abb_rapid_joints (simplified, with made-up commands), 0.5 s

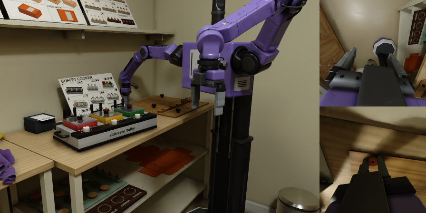R joints 140 79 -53 47 22 -61 -21, 124 -814 22, 0 1 -100, -76 -65 0, 29. L joints 168 35 2 114 -21 -70 37, 441 340 270, 0 0 -100, 0 -100 0, 94. Torso joints 846. Base. Camera 1033 924 472, -56 -80 -24, -82 57 1
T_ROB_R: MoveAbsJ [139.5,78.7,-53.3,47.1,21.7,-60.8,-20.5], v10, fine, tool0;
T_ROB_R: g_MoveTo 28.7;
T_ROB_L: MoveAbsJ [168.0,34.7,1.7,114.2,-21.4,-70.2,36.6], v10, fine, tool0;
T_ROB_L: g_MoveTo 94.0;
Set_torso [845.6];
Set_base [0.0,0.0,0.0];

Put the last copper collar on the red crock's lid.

T_ROB_R: MoveAbsJ [143.0,72.9,-62.1,52.4,29.0,-61.3,-23.5], v80, fine, tool0;
T_ROB_R: g_MoveTo 19.1;
T_ROB_L: MoveAbsJ [167.9,34.8,1.6,114.1,-21.4,-70.2,36.5], v10, fine, tool0;
